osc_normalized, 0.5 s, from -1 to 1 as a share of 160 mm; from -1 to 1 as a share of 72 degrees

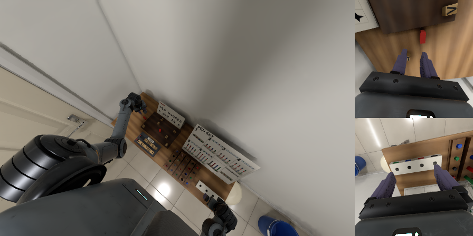R 160 -259 139, 0 0 -100, 0 100 0, 94. L 358 512 65, 0 0 -100, -93 36 0, 34. Base. Head 37 69. Camera 205 34 970, 29 22 -93, 60 -80 0

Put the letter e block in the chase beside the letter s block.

[0.000, 0.000, 0.000, 0.000, 0.000, 0.000, -1.00, 0.162, 0.164, -0.061, -0.001, 0.000, -0.047, 0.28, 0.000, 0.000, 0.000, 0.000, 0.000]
